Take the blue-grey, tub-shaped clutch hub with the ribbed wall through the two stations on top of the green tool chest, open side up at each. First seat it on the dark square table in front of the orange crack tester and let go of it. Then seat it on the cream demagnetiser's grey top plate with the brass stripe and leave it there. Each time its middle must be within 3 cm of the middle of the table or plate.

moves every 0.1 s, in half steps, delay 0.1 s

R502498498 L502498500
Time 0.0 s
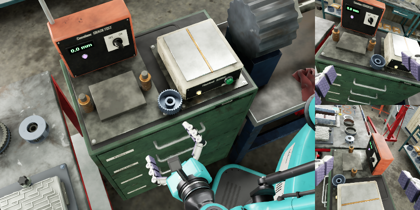C561 R544627413412548499494492600116e640592315 L500682322467543584574456551116e586583269

L501506510500504502500
L497522528499512506500
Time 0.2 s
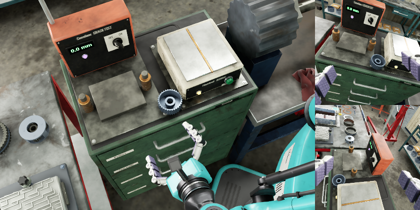C561 R544627413412548499494492600116e640592315 L500682322468543584574456551116e586583269

L491540549497524510500
L487554565497534514500
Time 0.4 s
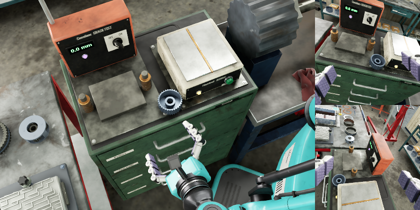C561 R544627413412548499494492600116e640592315 L499685325470543586577458548116e579584270

L487560571496542516500
R502496500 L489560571496546518500
